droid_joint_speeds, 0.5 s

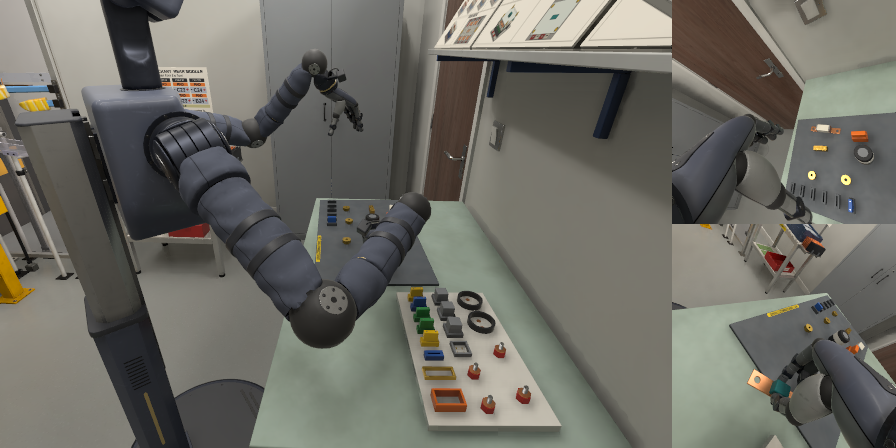R joints 15 58 -16 107 91 -79 -57, 428 -291 88, 0 0 -100, 18 98 0, 5, tips 15 32 124, 17 60 125, 6 45 63, -10 43 56, -22 42 51. L joints 72 10 -39 91 30 -111 41, 615 70 340, 0 0 -100, -100 0 0, 96, tips 15 12 123, 21 -106 124, 4 -106 125, -13 -107 122, -28 -104 102. Torso joints 790. Base. Camera -74 -816 572, 53 72 -45, 81 -59 0

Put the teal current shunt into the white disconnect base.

[-0.67, 0.30, 0.53, 0.09, 0.01, 0.48, 0.38, 1.00, 0.003, 0.000, 0.001, 0.000, 0.000, 0.000, 0.000, 0.000, 0.000, 0.000, 0.000, 0.000, 0.000, 0.000, 0.000, 0.00, 0.00, 0.00, 0.00, 0.00, 0.00, 0.00, 0.00, 0.000, 0.000, 0.000, 0.000, 0.000, 0.000, 0.000, 0.000, 0.000, 0.000, 0.000, 0.000, 0.000, 0.000, 0.000, 0.000, 0.000, 0.000, 0.000]
